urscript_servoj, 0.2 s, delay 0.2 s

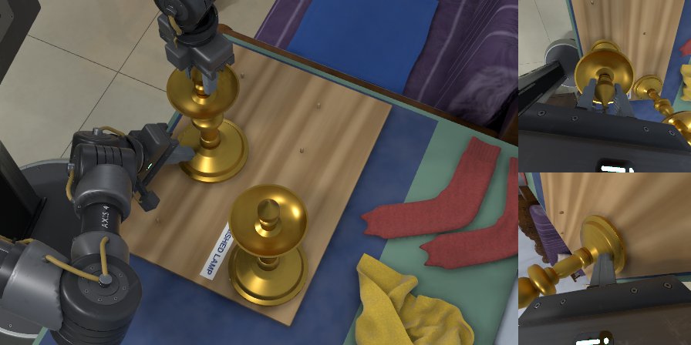R joints 77 9 -115 123 -31 -61 32, 403 68 828, 47 55 -69, -44 -53 -72, 0. L joints 122 15 -109 118 -67 23 74, 436 103 1032, 0 0 -100, 88 -47 0, 31. Torso joints 706. Camera 710 -479 1983, -13 42 -90, 96 28 -1
servoj([1.3483, 0.1566, -2.0027, 2.1457, -0.5473, -1.0712, 0.5574]) # right
rq_move(255) # right
servoj([2.1378, 0.2685, -1.8959, 2.0599, -1.1660, 0.4083, 1.2907]) # left
rq_move(183) # left
set_torso([0.706])

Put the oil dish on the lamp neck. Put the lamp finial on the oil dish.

servoj([1.3449, 0.1527, -2.0066, 2.1337, -0.5552, -1.0573, 0.5609]) # right
servoj([2.1505, 0.2657, -1.9147, 2.0598, -1.1476, 0.4115, 0.6220]) # left
rq_move(255) # left
